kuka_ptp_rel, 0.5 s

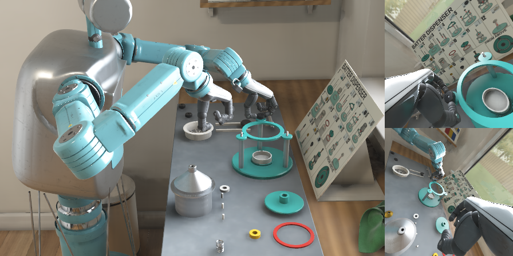R joints 121 78 -79 120 105 -76 5, 450 -291 273, 0 0 -100, 77 64 0, 13, tips 17 27 106, 17 67 108, 6 43 74. L joints 88 16 -70 95 38 -104 82, 595 63 127, 0 0 -100, -95 -31 0, 13, tips 17 -26 106, 18 -64 108, 6 -43 74. Torso joints 200. Base. Camera 437 -1473 865, -3 89 -45, 100 2 -3

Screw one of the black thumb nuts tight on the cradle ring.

R: PTP_REL {A1 0.04, A2 -0.12, A3 0.01, A4 0.04, A5 -0.05, A6 -0.03, A7 0.15}
R: GRIP(13.4)
L: PTP_REL {A1 -0.37, A2 2.92, A3 0.39, A4 2.41, A5 1.61, A6 5.25, A7 -6.94}
L: GRIP(0.0)
L: SET_thumb({thumb_x 1.0, thumb_y -8.8, thumb_z -2.4})
L: SET_index({index_x 1.9, index_y 7.5, index_z -2.5})
L: SET_middle({middle_x 0.0, middle_y 0.0, middle_z -5.5})
